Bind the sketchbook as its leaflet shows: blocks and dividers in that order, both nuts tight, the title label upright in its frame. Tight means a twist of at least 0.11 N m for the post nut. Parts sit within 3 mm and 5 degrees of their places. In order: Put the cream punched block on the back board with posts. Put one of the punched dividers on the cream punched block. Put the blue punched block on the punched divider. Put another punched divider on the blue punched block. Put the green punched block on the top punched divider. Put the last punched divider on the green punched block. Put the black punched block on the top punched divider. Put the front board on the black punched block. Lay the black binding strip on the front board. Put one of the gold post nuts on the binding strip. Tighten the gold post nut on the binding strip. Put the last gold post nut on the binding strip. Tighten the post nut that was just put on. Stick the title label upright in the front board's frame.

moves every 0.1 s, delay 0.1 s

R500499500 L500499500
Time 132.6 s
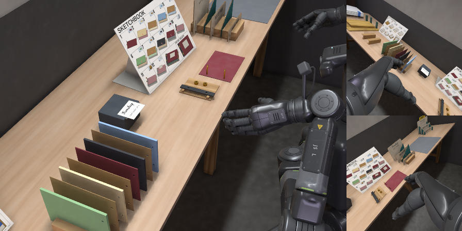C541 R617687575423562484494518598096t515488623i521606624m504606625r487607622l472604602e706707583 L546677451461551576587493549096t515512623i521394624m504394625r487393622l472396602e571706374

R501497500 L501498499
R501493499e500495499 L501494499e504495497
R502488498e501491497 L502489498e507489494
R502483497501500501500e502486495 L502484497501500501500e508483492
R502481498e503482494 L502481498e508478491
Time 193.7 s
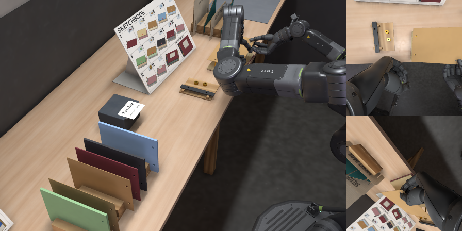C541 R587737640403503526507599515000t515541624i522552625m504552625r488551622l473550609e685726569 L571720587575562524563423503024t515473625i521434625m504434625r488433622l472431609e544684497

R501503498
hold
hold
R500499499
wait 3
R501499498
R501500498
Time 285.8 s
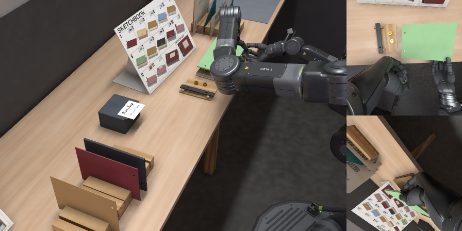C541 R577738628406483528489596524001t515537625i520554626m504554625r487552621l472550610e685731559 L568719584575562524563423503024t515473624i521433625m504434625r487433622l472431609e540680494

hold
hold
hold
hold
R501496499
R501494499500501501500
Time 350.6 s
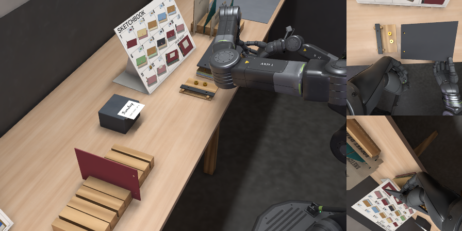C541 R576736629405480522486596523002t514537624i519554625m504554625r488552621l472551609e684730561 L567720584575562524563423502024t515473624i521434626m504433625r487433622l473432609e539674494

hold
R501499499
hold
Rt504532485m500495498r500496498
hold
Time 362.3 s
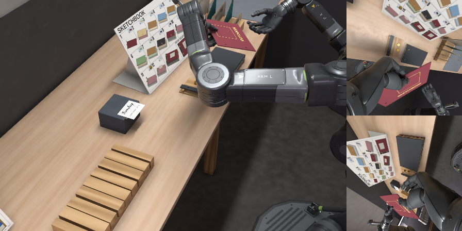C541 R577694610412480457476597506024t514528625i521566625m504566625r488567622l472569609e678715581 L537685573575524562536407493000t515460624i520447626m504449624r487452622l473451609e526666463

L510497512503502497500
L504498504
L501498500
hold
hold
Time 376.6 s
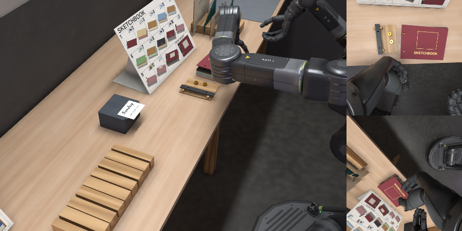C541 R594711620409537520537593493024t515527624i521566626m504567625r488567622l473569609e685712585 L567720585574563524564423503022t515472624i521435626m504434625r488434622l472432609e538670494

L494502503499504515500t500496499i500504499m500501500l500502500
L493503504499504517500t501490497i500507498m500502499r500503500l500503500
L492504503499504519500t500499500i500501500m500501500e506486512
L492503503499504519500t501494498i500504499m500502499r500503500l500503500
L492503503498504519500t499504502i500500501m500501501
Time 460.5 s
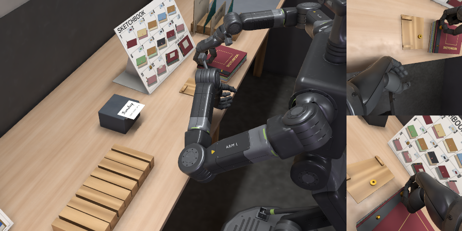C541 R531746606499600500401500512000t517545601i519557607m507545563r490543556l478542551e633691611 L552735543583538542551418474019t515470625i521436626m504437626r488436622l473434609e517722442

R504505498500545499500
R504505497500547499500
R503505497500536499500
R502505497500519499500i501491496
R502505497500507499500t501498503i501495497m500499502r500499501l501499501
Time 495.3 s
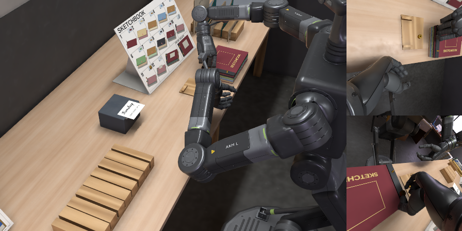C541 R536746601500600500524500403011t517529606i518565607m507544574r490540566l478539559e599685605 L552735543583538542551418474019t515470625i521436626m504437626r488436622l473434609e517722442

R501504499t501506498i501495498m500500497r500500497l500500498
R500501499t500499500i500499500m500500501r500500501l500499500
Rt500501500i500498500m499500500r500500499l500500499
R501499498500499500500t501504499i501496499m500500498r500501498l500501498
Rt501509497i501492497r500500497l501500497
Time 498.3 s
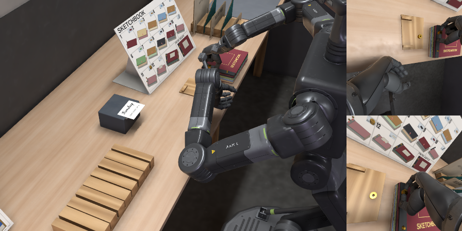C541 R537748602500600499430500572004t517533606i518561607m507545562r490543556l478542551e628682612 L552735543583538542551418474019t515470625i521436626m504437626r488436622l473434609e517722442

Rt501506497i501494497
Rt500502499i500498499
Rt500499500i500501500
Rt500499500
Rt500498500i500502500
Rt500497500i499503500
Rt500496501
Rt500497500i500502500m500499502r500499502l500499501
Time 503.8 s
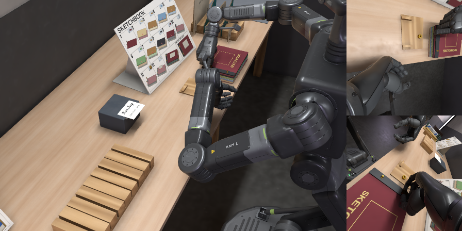C541 R536748602500600500456500410004t518533606i519560608m507544567r490540559l479540554e617685611 L553735543583538542551418474019t515470625i521436626m504437626r488436622l473434609e517722442

R502499499500550501500
R502499499500544501500
R501499499500537501500i501490495m500501498r499501499l500501499
R501499499500532500500
R501499499500528500500
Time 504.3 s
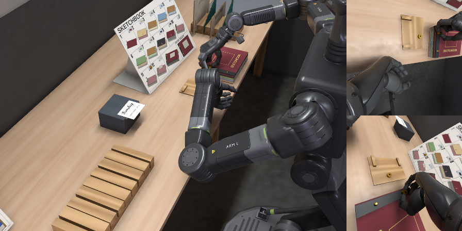C541 R537748602500600499404500473004t518533606i519560608m507544564r490541557l479540552e634680612 L552735543583538542551418474019t515470625i521436626m504437626r488436622l473434609e517722442

R501499499500526500500m500501500r500502499l500501499
R501499498500525500500
R501499498500525500500e496500500
R501499498500528500500
R501499498500531499500
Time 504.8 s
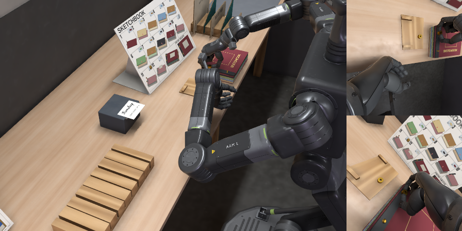C541 R537748602499600499402500520005t518533606i519560608m507545563r490543556l478542551e636680612 L552735543583538542551418474019t515470625i521436626m504437626r488436622l473434609e517722442

R501499498500536499500
R501499498501537500500
R501499498501527500500
R501499498500513500500e490499500
hold
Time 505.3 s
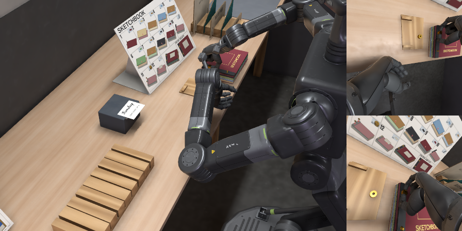C541 R537748602499600500426499567005t518533606i519560608m507545563r490543556l478542551e628683612 L552735543583538542551418474019t515470625i521436626m504437626r488436622l473434609e517722442

hold
hold
Rt501504498i500495498
Rt499500500i500499500
Rt500499500i500501500
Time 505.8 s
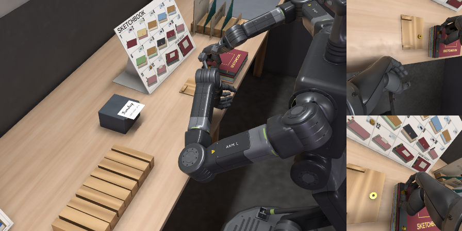C541 R537748602499600500430499572005t518533606i519560608m507545563r490543556l478542551e627682612 L552735543583538542551418474019t515470625i521436626m504437626r488436622l473434609e517722442

Rt500498501i500502500
R500499499t500497501i500502500
Rt500496501i500503499
Rt500497500i499505500m500499504r500498504l500499503
Rt500498500i499504500m500498507
Rt500499499i499502500m500498507r500498507l501498506
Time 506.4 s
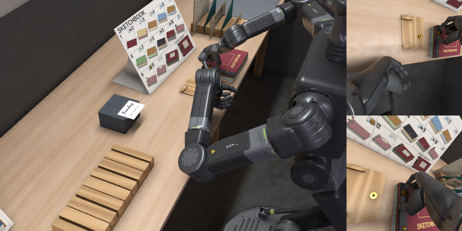C541 R537748602499600500430500572012t518528607i518565608m507545565r490542558l478541552e627682612 L552735543583538542551418474019t515470625i521436626m504437626r488436622l473434609e517722442

Rm500500506r500500504l500499503
R501497499m500500504r500500504
R501493499m500500503r500500502l500500502
R500490499500490500500r500500502
R500490499500472500500r500500502
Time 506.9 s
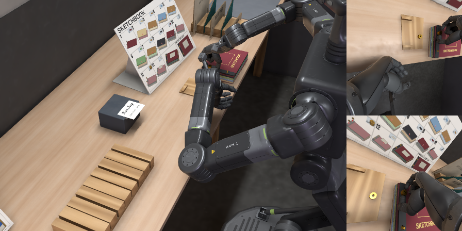C541 R537746602499600500429500571012t518528606i517566608m507543573r490541564l478540557e628681612 L552735543583538542551418474019t515470625i521436626m504437626r488436622l473434609e517722442

R500492500500458500500l501500502e523489500
R500494500500457500500r500499501
R499496499500461501500
R499499499500464501500
R499499499500465500500
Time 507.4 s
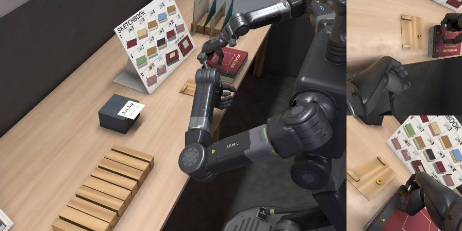C541 R537744602500600500401500511012t518528606i517566608m507543574r490540566l479540559e636678612 L553735543583538542551418474019t515470625i521436626m504437626r488436622l473434609e517722442

R500499499500465500500
R500498499500464500500
R500499499500461500500
R499498498500455501500e475514499
R499498497499450501500
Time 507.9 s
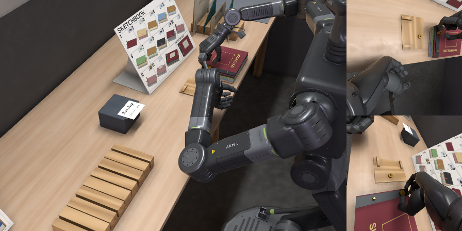C541 R537744602501600500415501447012t518528606i517566608m507543574r490540566l479540559e632679612 L553735543583538542551418474019t515470625i521436626m504437626r488436622l473434609e517722442

R500499497499445500500
R500499497500442500500
R500499497501441500500
R500498497501445500500e446497485
R501498498501463499500
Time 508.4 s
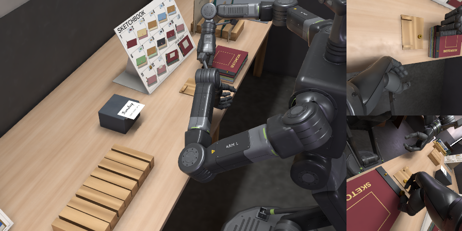C541 R536744601499600499498499400012t518528606i517567608m507543574r490540566l479540559e609686609 L552735543583538542551418474019t515470625i521436626m504437626r488436622l473434609e517722442

R501498499501482499500
R502499500501494499500
hold
hold
hold
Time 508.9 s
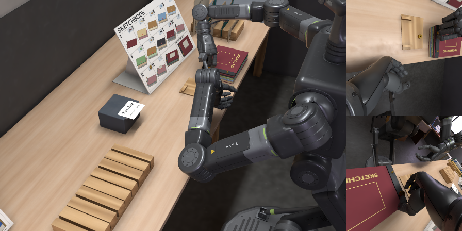C541 R537744602500600499524499403012t518528606i517567608m507543574r490540566l479540559e599684605 L553735543583538542551418474019t515470625i521436626m504437626r488436622l473434609e517722442

hold
hold
R501502498t500501500i500499500
R500505498501499500500
R500507499t500503499i500497499
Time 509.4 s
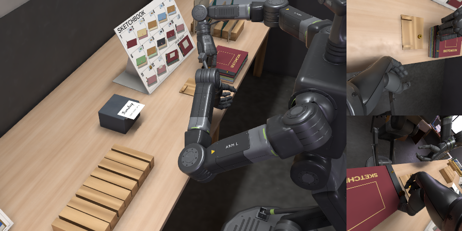C541 R536745601501600500524500403012t518528606i517566608m507543574r490540566l479540559e599684605 L552735543583538542551418474019t515470625i521436626m504437626r488436622l473434609e517722442

R500507499t500501500i500499500
Rt500502499i501497499
R501501499500500501500t500500501i500498500
Rt500503500i501495500
Rt500504501
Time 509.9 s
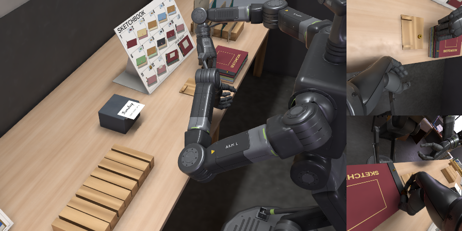C541 R536748602500600500524500403008t518530606i518563607m507543574r490540566l479540559e598686605 L552735543583538542551418474019t515470625i521436626m504437626r488436622l473434609e517722442

Rt500504500i501495500
Rt500499500i500499500
Rt500502498i500496498m500500499r500500499l500500499
Rt501506496i501493496m500500497r500500497l500500497
Rt501509496i502491495
R500498499500503500500m500500497r500500497l501500497
R500498499500522500500t500509496i501490495m500500497r500500497l501501498
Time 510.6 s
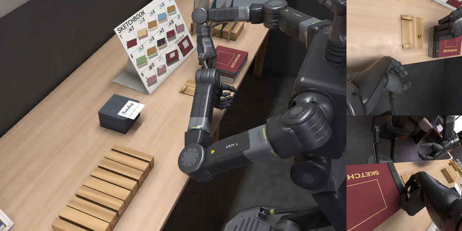C541 R536748601500600500524500403004t518533606i519560608m507543571r490540563l479540557e599686605 L552735543583538542551418474019t515470625i521436626m504437626r488436622l473434609e517722442

R500499499501543500500m500500497l501501498e538497514
R501499500500554500500m500500497r500500497l500500498
R501498500500557500500m500500497l500500498
R501499500500556500500t501509496m500500497r500501497l500500498
R501499499500554501500e544489506
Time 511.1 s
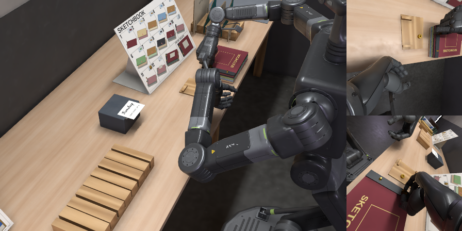C541 R536748602501600501447501415004t517533606i518560608m507543566r490540559l479540553e617685611 L553735543583538542551418474019t515470625i521436626m504437626r488436622l473434609e517722442

R501499499500550501500m500501498l500501498
R501498499500543501500m500501498r499501499
R501498498500536501500
R501498498500531500500
R501499498500528500500m500501499r500501499
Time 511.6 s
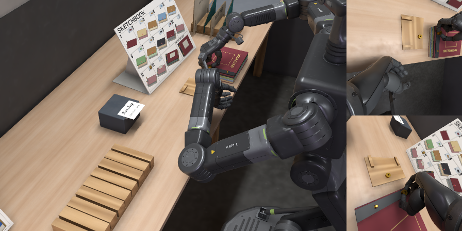C541 R537748602500600500402500478004t517533606i518560608m507544563r490541557l478541551e634680612 L552735543583538542551418474019t515470625i521436626m504437626r488436622l473434609e517722442

R501499498500525500500
R501499498501524500500
R500499498501525499500
R500499498500527500500
R500499498500531500500
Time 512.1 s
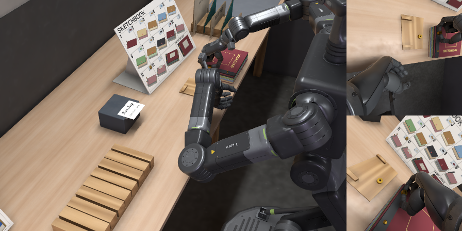C541 R537748602500600499403501524005t517533606i518560608m507545562r490542556l478541551e636680612 L552735543583538542551418474019t515470625i521436626m504437626r488436622l473434609e517722442

R501499498501536499500e482503500
R500499498501537499500
R500499498501526500500
R500499498501513500500
hold
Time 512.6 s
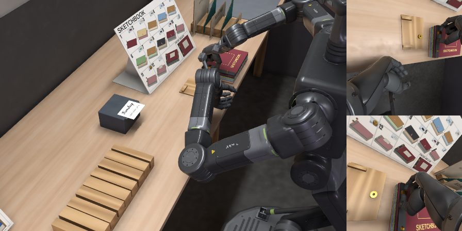C541 R537748602499600499429500570005t517533606i518560608m507545562r490542556l478541551e628682612 L552735543583538542551418474019t515470625i521436626m504437626r488436622l473434609e517722442

R500499499500501499500
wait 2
Rt501507497i501493497
Rt500502499i500497499
Rt500499500i500501500
Rt500498500
Rt500498500i500502500
Rt500497500i500503500
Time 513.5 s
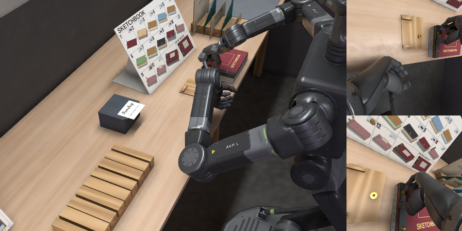C541 R537748602500600499430500572007t517532607i518561608m507545562r490542556l478541551e627682612 L552735543583538542551418474019t515470625i521436626m504437626r488436622l473434609e517722442

Rt500495501i499504500
Rt500497500
Rt500499500
Ri500501500
R500498498
R500494498
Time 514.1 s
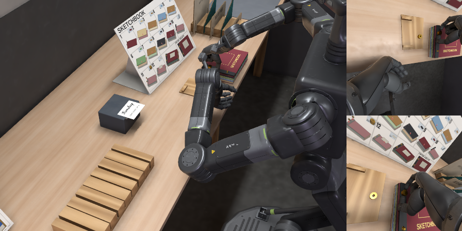C541 R537748602500600499430501572013t517527607i517565608m507545562r490542556l478541551e627682612 L552735543583538542551418474019t515470625i521436626m504437626r488436622l473434609e517722442

R500491499500497500500i500501500m500500501r500500501l500500501
R501490499500481500500m500499505r500500503l500499503
R501492499500463500500m500498507r500499503e524488501
R500494500500456500500m500498508r500498507l501498505e521488500
R500495500500458500500m500500506r500499505l500500503e516491500
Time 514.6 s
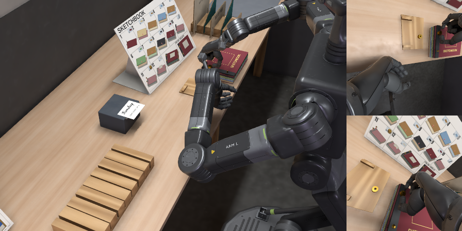C541 R537745602501600500410501544013t517527607i517566608m507544568r490541559l478540554e632680612 L552735543583538542551418474019t515470625i521436626m504437626r488436622l473434609e517722442

R500498499500462501500m500500504l500500503
R499499499500464501500m500500503r500500502l500500502
R499498499500465500500r500500502
R499498499500464500500l500500501
R500499498500462500500r500500501l500500501
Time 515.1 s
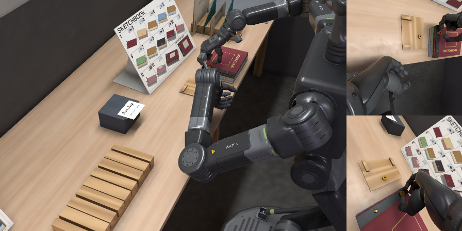C541 R537744602501600500402501478012t517527607i517566608m507543574r490540565l478540558e635677612 L552735543583538542551418474019t515470625i521436626m504437626r488436622l473434609e517722442

R500499498500458501500
R499499498499452501500
R499499498499448500500
R499498497500444500500l501499501
R500499497501444500500e448505489
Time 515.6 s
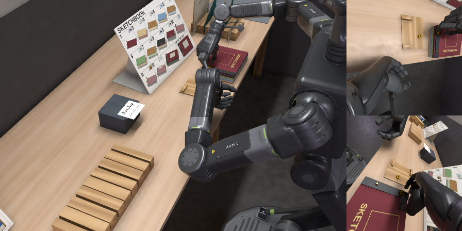C541 R536744602500600500450500413012t517527607i517566608m507543574r490540566l478540559e622682612 L552735543583538542551418474019t515470625i521436626m504437626r488436622l473434609e517722442

R501499497501445500500
R501498498500458499500
R501499498501477499500
R502499499501491499500
hold
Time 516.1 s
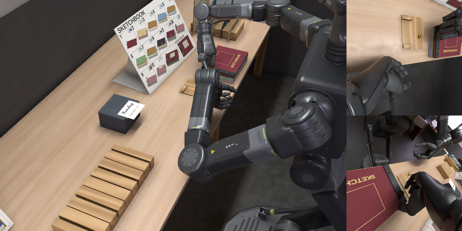C541 R536744601500600500518500402012t517527607i517566608m507543574r490540566l479539560e601684606 L552735543583538542551418474019t515470625i521436626m504437626r488436622l473434609e517722442

hold
R500498499
hold
hold
R501500499t500501500i500499500
R501503498
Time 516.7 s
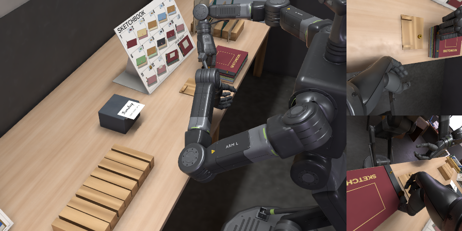C541 R536744601500600500519500402012t517527607i517566608m507543574r490540566l479539560e600684606 L552735543583538542551418474019t515470625i521436626m504437626r488436622l473434609e517722442

R501506498
R500508498500499501500t500503499i500497499m500500499l500501499
R500508498t500501500i500499500m499500500l500501500
hold
Rt500501500i500497500
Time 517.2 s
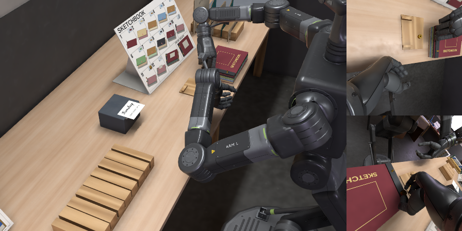C541 R536748601500600500520500402009t517530606i518564608m506543574r490540566l479539559e600686606 L552735543583538542551418474019t515470625i521436626m504437626r488436622l473434609e517722442

Rt501504500i501495500
hold
Rt500499500i500495500l500499500
Ri500499500
Rt500503498i500497498m500501499r500500499l500500499
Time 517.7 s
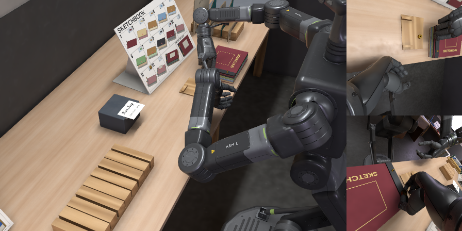C541 R536748601500600500520500402007t517530607i518559608m506543574r490540566l479539560e600686606 L552735543583538542551418474019t515470625i521436626m504437626r488436622l473434609e517722442

Rt501508496i501494496m501500497r500500497l501500497
Rt501510495i501492495
R500499499500504500500t501508496m500500497r500500497l501501497e502497501
R500499499501523500500t501509496i502491496m500500497r500500497l501500497e520496508
R501499499501544500500m500500497l500500498
R501499499500556500500m500500497r500500497l500500498
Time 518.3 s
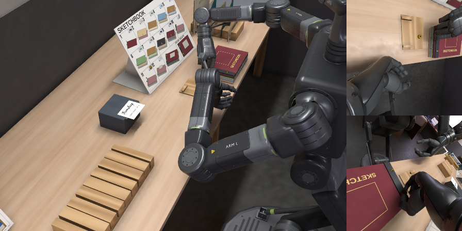C541 R536748601500600501507501400004t518532606i518559607m506543570r490540562l479540556e603685607 L552735543583538542551418474019t515470625i521436626m504437626r488436622l473434609e517722442

R502499499499558500500m500500497l500500498e554495511
R502499499500554500500m500500497r500501497l500501498
R502499498500549501500
R501499498500531501500m500501498l500501498
R501499497500515501500m500501498r499501498
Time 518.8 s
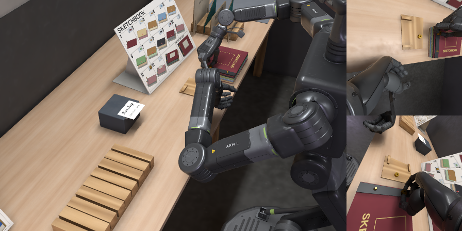C541 R536748602501600501427501431004t517533606i519559608m507543565r490541558l479540553e628682612 L553735543583538542551418474019t515470625i521436626m504437626r488436622l473434609e517722441

hold
hold
Rm500501499r500502499l500501500
R500499498
R500499498500502500500
R500499498500515499500
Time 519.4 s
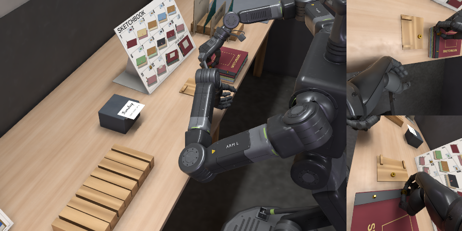C541 R536748602500600500414500448005t517533606i519559608m507545563r490543556l478542551e631682612 L552735543583538542551418474019t515470625i521436626m504437626r488436622l473434609e517722441

R501499499501527499500e511491501
R501499498501532500500
R501499498500530500500
R501499498500528500500
R500499498500524500500
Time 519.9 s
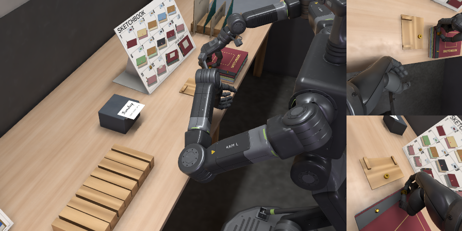C541 R537748602500600500401500488005t517533606i519559608m507545563r490543556l478542551e635679612 L552735543583538542551418474019t515470625i521436626m504437626r488436622l473434609e517722442

R500499498501516500500
R500499498501507500500
hold
hold
R500499498500510499500
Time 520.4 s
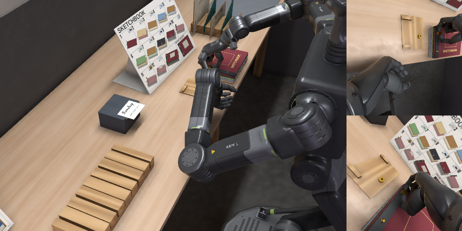C541 R537748602500600500401500512005t517533606i519559608m507545563r490543556l478542551e636679612 L553735543583538542551418474019t515470625i521436626m504437626r488436622l473434609e517722442

R500499498500520499500
R500499498500526500500
R500499498501529500500
R500499498501531499500e483502500
R500499498500532499500
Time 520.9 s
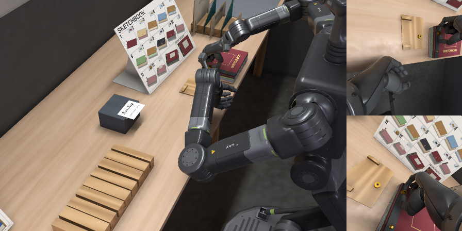C541 R537748602500600500410500544005t517533606i519559608m507545563r490543556l478542551e633681612 L553735543583538542551418474019t515470625i521436626m504437626r488436622l473434609e517722442

R499499498500522500500
R499499498501511500500t503508496i501490494
hold
hold
Rt502506497i502493496
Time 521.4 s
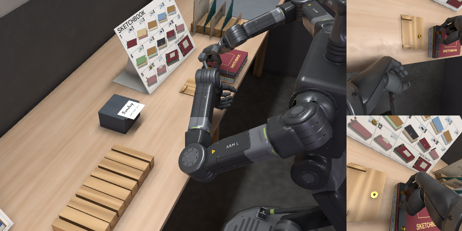C541 R537748602500600500429500571005t517533606i518559608m507545563r490543556l478542551e627682612 L552735543583538542551418474019t515470625i521436626m504437626r488436622l473434609e517722442

Rt500502499i500497499
Rt500499500i500501500
Rt499498500
R500499499t500498500i500502500
Rt500497500i500503500
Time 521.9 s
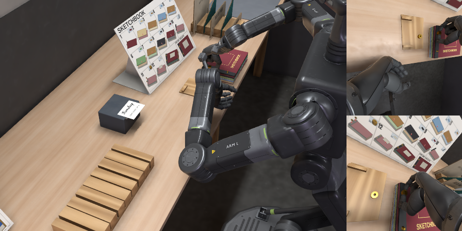C541 R537748601500600500429500570007t517531607i518561608m507545563r490543556l478542551e627682612 L552735543583538542551418474019t515470625i521436626m504437626r488436622l473434609e517722442

Rt500495501i499506500m500499502r500499501l500499501
Rt500496500i499504500m500499505r500499502l500500503
Rt500499500m500500506r500498506l500499504
Rm500500506r500499504l501497504
Ri500501499m500500506r500499507l501498505
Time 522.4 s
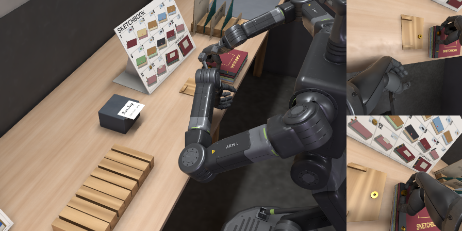C541 R537748601500600500429500570014t517526607i517566608m507544567r490542558l478541554e627682612 L552735543583538542551418474019t515470625i521436626m504437626r488436622l473434609e517722442

R500495499m500499505r500499505
R500491499500497500500r500499503
R500490499500481500500r500500502l500500501
R500492499500463500500r500500501e523488501
R500493500500457500500
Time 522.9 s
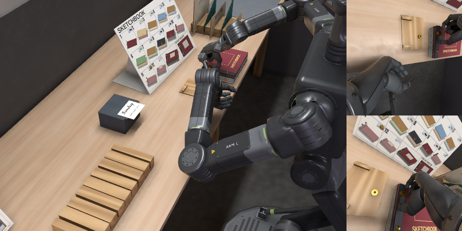C541 R537745601501600500418501557013t517527607i517567607m507543574r490540566l478539559e629681612 L552735543583538542551418474019t515470625i521436626m504437626r488436622l473434609e517722442

R500495499500460501500l501500501
R500498499500464500500
R500498499500465500500
R499498499499465501500
R499498499500465501500
